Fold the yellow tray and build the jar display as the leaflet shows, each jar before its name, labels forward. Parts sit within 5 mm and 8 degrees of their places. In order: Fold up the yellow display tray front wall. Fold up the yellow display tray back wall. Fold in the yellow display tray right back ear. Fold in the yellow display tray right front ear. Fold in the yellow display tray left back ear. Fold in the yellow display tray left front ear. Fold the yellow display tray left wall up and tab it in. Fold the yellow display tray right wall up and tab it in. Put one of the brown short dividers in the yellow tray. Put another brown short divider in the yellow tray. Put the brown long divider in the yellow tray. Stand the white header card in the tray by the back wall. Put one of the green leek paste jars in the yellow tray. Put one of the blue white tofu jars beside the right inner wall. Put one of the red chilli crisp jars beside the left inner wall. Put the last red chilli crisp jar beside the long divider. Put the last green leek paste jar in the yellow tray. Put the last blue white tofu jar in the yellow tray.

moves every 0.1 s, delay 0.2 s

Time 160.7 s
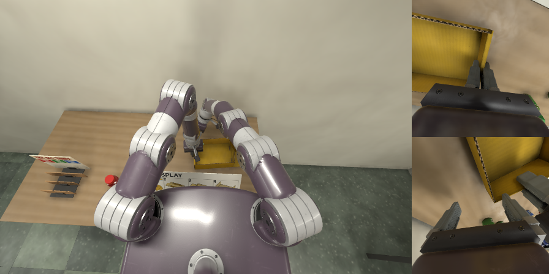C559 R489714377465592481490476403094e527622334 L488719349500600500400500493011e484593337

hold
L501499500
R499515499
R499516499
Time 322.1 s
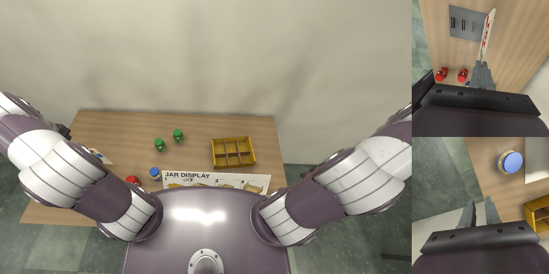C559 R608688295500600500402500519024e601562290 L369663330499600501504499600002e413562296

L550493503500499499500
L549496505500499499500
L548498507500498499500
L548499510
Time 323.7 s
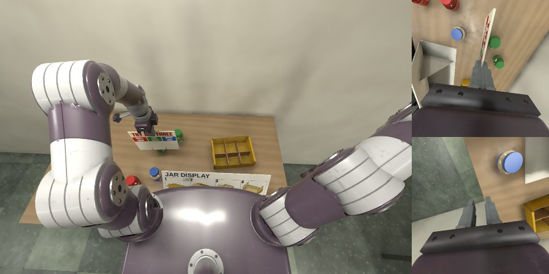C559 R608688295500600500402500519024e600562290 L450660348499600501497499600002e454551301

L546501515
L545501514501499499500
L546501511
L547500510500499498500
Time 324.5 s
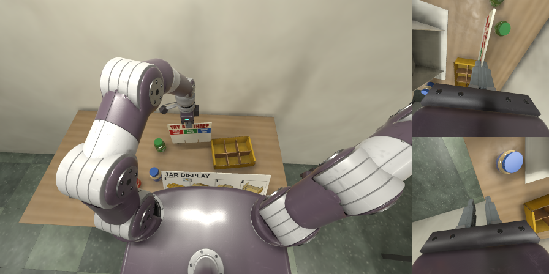C559 R608688295500600500402500519024e600562290 L490661359499600500494500600002e473557310

L548504508
L545505506501499499500
L543505505500499499500
L545508505
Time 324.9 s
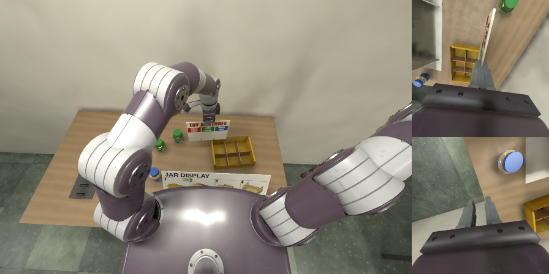C559 R608688295500600500402500519024e600561290 L510663362499600501493499600002e484563313

L546510505
L543511504
L538511502e524519506
L528509500
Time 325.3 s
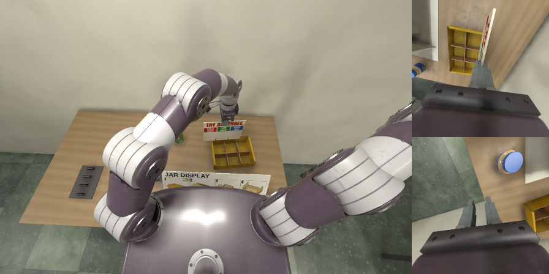C560 R608688295500600500402500519024e600561290 L530667364499600500492500600002e495573316

L518506500
L508503500
hold
hold
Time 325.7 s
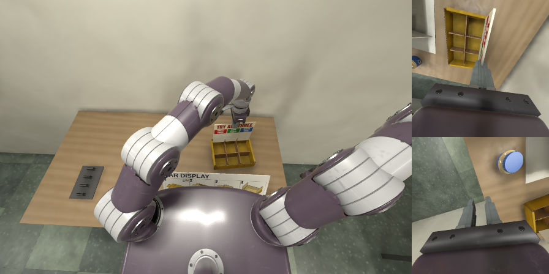C560 R607689295500600500402500519024e600562290 L538671365499600500492499600002e500579318

hold
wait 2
L498499498
hold
L498499499
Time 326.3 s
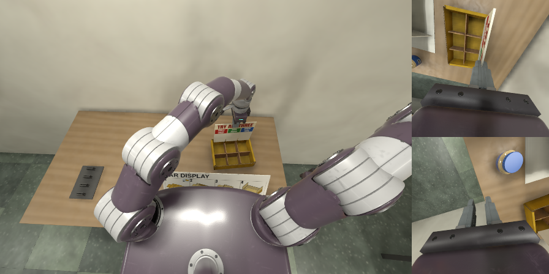C560 R607689295500600500402500519024e600562290 L538671365500600501492499600002e500579318

hold
hold
L499499499500499500500
L499500499
L498501500500499500500
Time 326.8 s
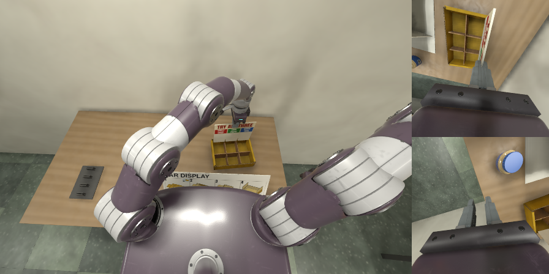C560 R608689295500600500402500519024e600562290 L538671365500600500492499600002e500579318

L498503500
L499505499
L499505499
L499505498
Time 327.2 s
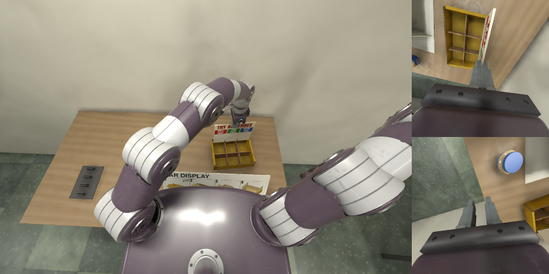C559 R608689295500600500402500519024e600562290 L538673365500600500491500600002e500580318

L499505498
L499505498
L499504499
L499504499
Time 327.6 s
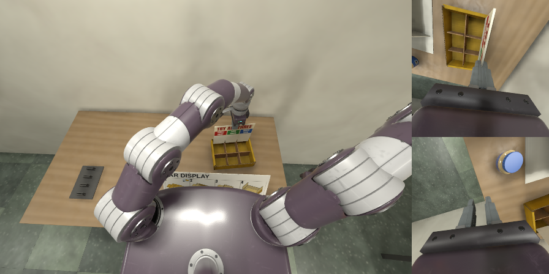C559 R608689295500600500402500519024e600562290 L538676365500600500491500600002e501582318

L499504499
L499504499
L499504499
L499504499
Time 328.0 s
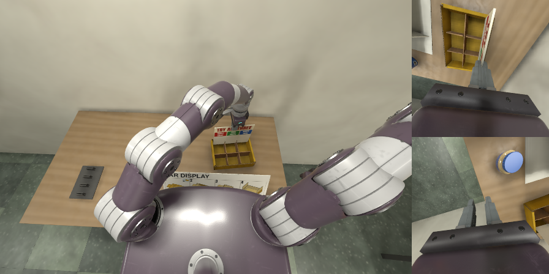C560 R608689295500600500402500519024e600562290 L538678365500600500491500600002e501583319

hold
hold
hold
L499500500
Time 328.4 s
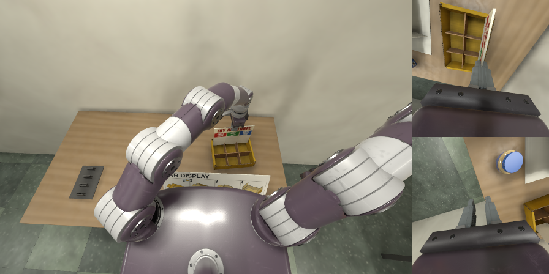C560 R608689295500600500402500519024e600562290 L538679365500600500491500600002e501584319

L499502500
L498504500
L498505500
L498505500
L498505499
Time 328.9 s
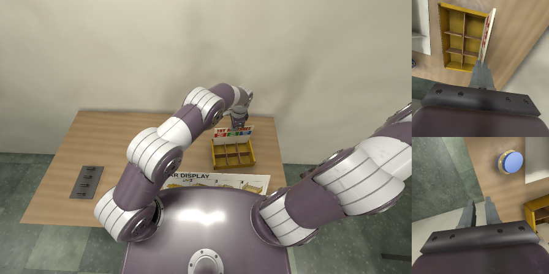C560 R608689295500600500402500519024e600562290 L538681365500600500491500600002e501585320

L498504499
L499504499
L499504499
L499505499
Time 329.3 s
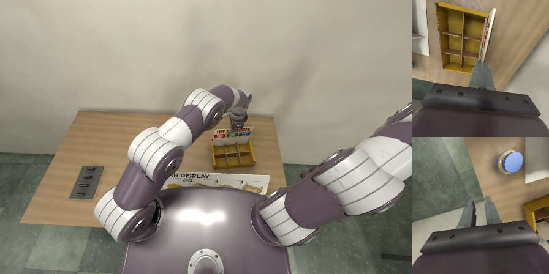C559 R608689295500600500402500519024e600562290 L538683365500600500491500600002e501587320

L499505499
L499505499
L499504500
L499504500
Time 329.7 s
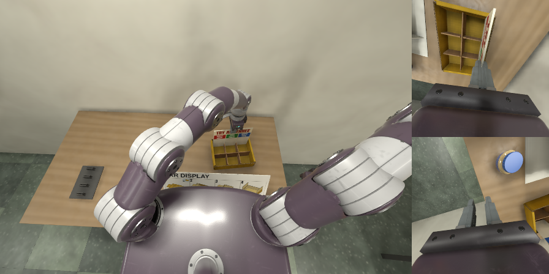C560 R608689295500600500402500519024e600562290 L538686365500600500491500600002e502589320

L499503499
L499502499
L500502499
L500502499
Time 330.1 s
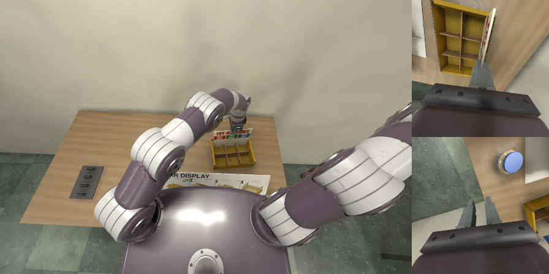C560 R608689295500600500402500519024e600562290 L538688366500600500491500600002e502590321

L499501499
hold
L499501498
L499502498
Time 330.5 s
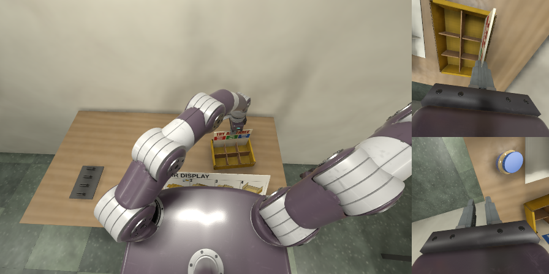C559 R608689295500600500402500519024e600562290 L538689366500600500491500600002e502591321

L499499499
L499499499500500500500
hold
hold
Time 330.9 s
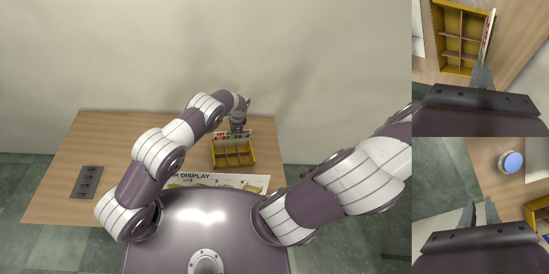C559 R608689295500600500402500519024e600562290 L538689366500600501491499600002e502591321

hold
hold
L499499499500500500540
L499499498500500500540
L499499498500500500540
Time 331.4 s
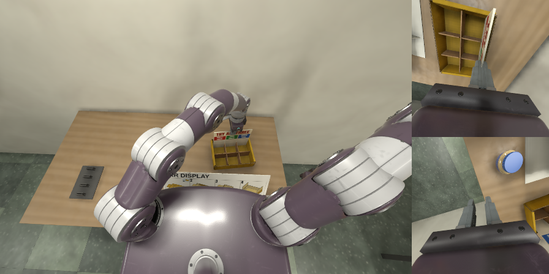C559 R608689295500600500402500519024e600562290 L538689365500600501491499600002e502591321

L499499499500500500520
hold
hold
hold
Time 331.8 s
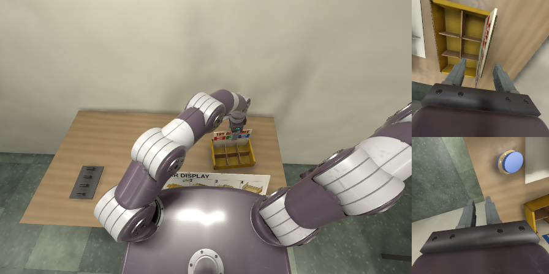C559 R608689295500600500402500519024e600562290 L538689365500600500491500600062e502591321

hold
L499493499
L499486499
L499480499
L498478498
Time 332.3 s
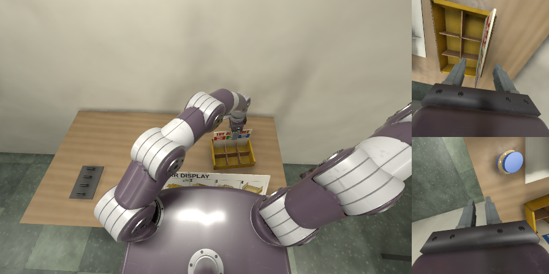C560 R608689295500600500402500519024e600562290 L538686365500600501491499600062e502589320

L492479498
L483483497500499500500
L473488497500496500500
L466493498500492500500
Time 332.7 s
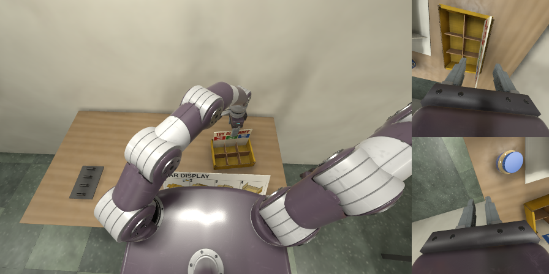C559 R607689295500600500402500519024e600562290 L535678365500600501490499599062e499581319

L461498500500487500500
L459502501500485500500
L458505502500484501500
L459506504499483501500
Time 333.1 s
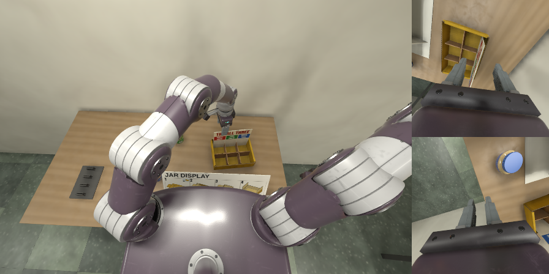C559 R608689295500600500402500519024e600562290 L519677365501600501473499596062e491574319

L459506504499483500500
L459506505500484500500
L461505505499484502500
L465504506498484503500
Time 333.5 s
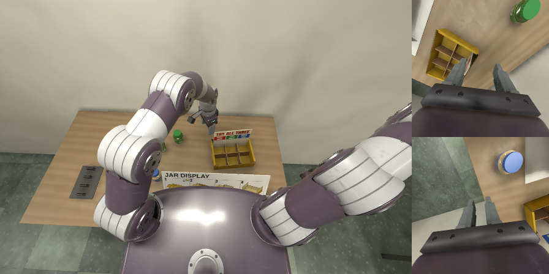C560 R608689295500600500402500519024e600562290 L502680367501600500450500587062e481573322

L467505507498484503500
L467507509498484502500
L467507509497484502500
L469508507497484503500
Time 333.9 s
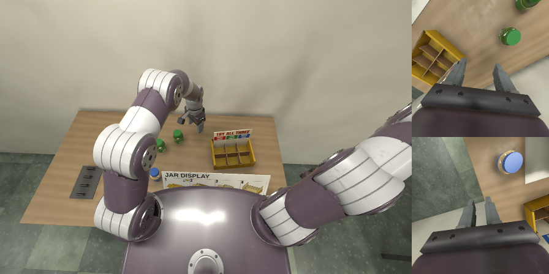C559 R608689295500600500402500519024e600562290 L487682371498600497431501572062e475575326

L471511506498484503500
L472514506498485502500
L473515505498485502500
L474515504498484503500
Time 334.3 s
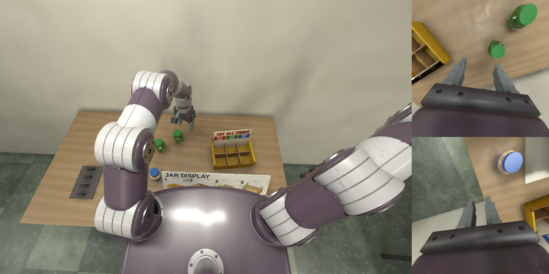C560 R608689295500600500402500519024e600562290 L475687374496600492416501554062e468581331

L478516503498486502500
L483517502499488501500
L488518501500491501500
L493517500501494500500
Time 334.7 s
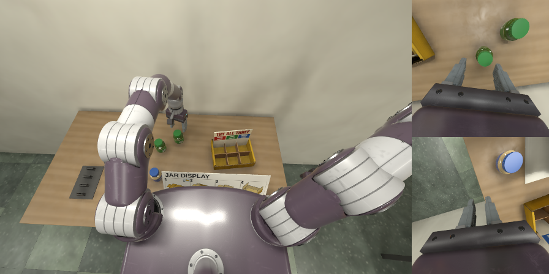C560 R608689294500600500402500519024e601562290 L466695376495599487406500535062e463589334

L497517499501497500500
L499517498
L499516499
L498514500
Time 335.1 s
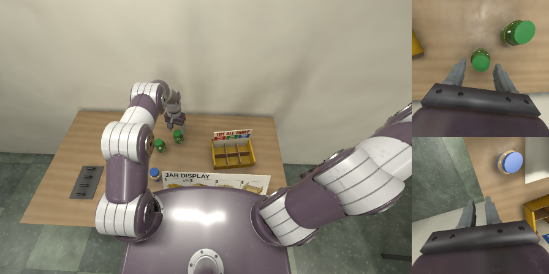C560 R608689294500600500402500519024e600562290 L464703376496599487404500529062e462595336

L498510500
L499505500
L499502499
hold
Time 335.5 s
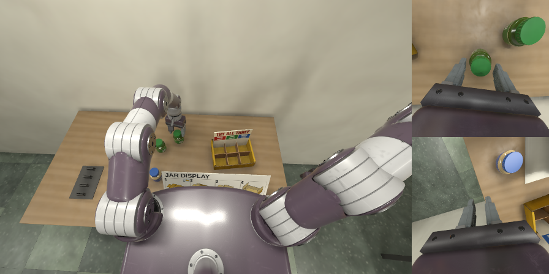C560 R608689294500600500402500519024e601562290 L464707376496599487404500529062e462599337

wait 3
L498500499
L498502499
L498503499
hold
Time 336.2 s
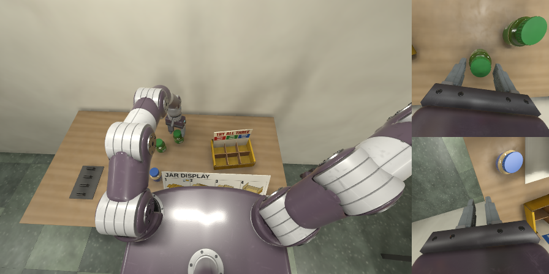C560 R608689294500600500402500519024e600562290 L463708376496599487404500529062e462600337

hold
hold
L499499499500500500494
hold
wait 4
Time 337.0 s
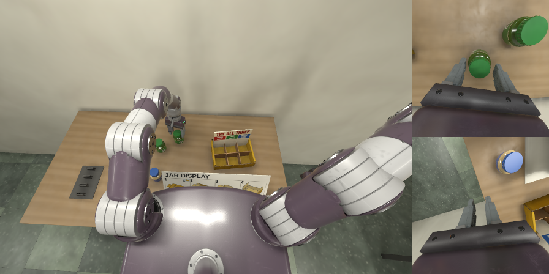C560 R608689294500600500402500519024e600562290 L463709376496599487404500529062e462600337

L500499499500500500494
hold
L499500499500500500494
hold
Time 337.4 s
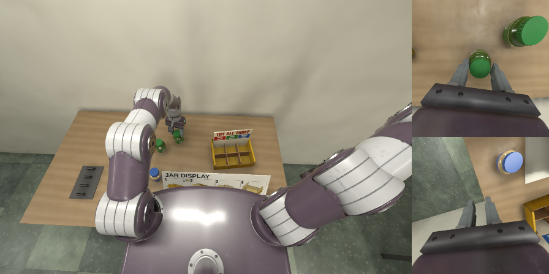C560 R608689294500600500402500519024e600562290 L463709376496599487404499529050e462600337

L499500499500500500494
hold
L499500499500500500494
hold
hold
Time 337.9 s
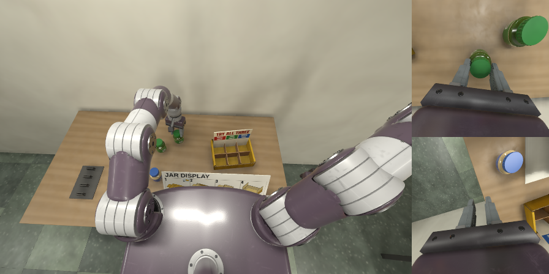C560 R608689295500600500402500519024e600563290 L463709377495599487404499529045e462600337

L499492499
L500483498
L501472497500504500500
L502466494500508500500
L505467490500513500500
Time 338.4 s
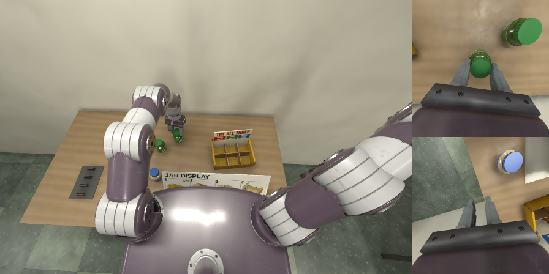C560 R608689294500600500402500519024e601562289 L464703376495599488405499531045e462594336

L507472487499516500500
L509480486499518500500
L510488486500518500500
L510492486500518500500
